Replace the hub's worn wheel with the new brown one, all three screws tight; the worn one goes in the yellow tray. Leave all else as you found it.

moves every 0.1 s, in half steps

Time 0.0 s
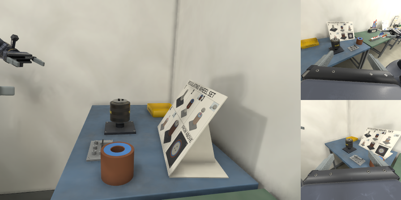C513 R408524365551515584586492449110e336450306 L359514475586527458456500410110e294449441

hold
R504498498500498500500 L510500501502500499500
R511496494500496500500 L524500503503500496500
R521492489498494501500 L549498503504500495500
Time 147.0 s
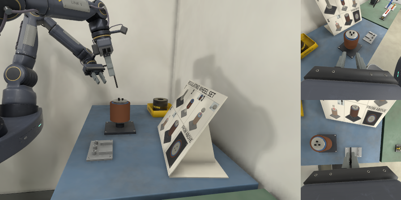C513 R466519427527596496526489404005e414470360 L437537501556561444429500429030e348451509

R496516618501472527500
R497516620501472527500e565554615
R494518619500474525500e551556623
R493524613500478521500e528552623
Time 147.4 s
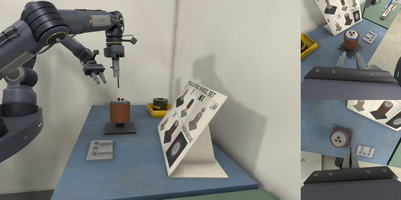C513 R465524457504600500549498413005e428481385 L437537501556561444429500429030e348451509

R492528598500486513500e513542607
R490530578e503532580
R493522549502498499500
R495514523
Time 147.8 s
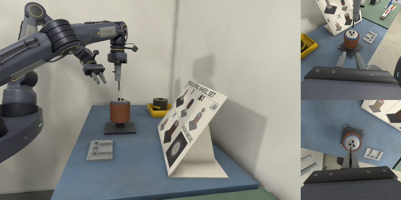C513 R463530472500600500553500415005e429488403 L437537501556561444429500429030e348451509

R497504506
R498500501
R499498498
hold
hold
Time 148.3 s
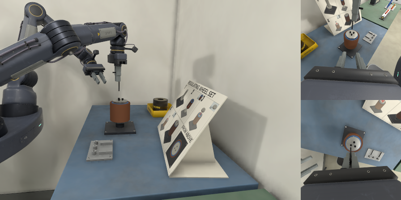C513 R463530473500600500553500415005e429488404 L437537501556561444429500429030e348451509

hold
hold
R499498494 L498500496
hold
L498498496
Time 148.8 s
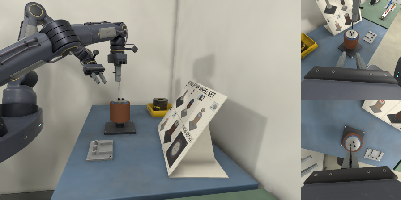C513 R463530473500600500553500415005e429488404 L437537501556561444429500429030e349451509

hold
L498498496
hold
R499506498500496500500
R499514498500492500500
R498526496500486500500
